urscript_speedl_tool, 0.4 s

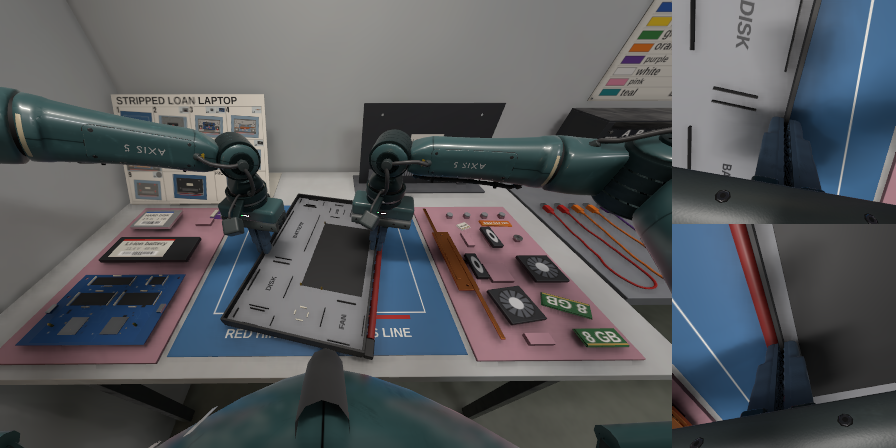R 89 361 345, 0 100 1, -98 0 22, 3. L -158 362 337, 0 100 0, -98 0 22, 3. Base. Head -2 41. Camera 401, 0 66 75, 100 0 0

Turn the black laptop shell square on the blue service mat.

speedl(in_tool([0.107, -0.006, 0.003, 0.00, -0.02, 0.92]), a=5) # right
rq_move(254) # right
speedl(in_tool([-0.117, 0.005, 0.001, 0.00, 0.01, 0.91]), a=5) # left
rq_move(254) # left
set_base([0.000, 0.000, 0.000])
set_head([0.00, 0.00])
